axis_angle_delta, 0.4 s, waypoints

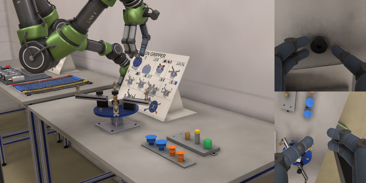R 424 -346 346, 0 0 -100, -82 -57 0, 23, tips 0 -20 145, 12 20 147, -12 20 146. L 618 405 33, 0 0 -100, 100 -1 0, 36, tips 0 27 145, 12 -26 146, -12 -26 146. Base. Camera 76 -1347 490, 31 92 -25, 94 -33 -5

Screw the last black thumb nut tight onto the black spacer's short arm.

right position: 0.0 0.0 0.0; rotation: 0.61 -0.80 0.02 0.1; gripper: 2.3; thumb: 0.0 0.0 0.0; index: 0.0 0.0 0.0; middle: 0.0 0.0 0.0
left position: 0.0 0.0 -1.2; rotation: 0.53 -0.85 0.01 0.1; gripper: 2.6; thumb: 0.0 -0.6 0.0; index: 0.0 0.6 0.0; middle: 0.0 0.5 0.0
base: 0.0 0.0 0.0
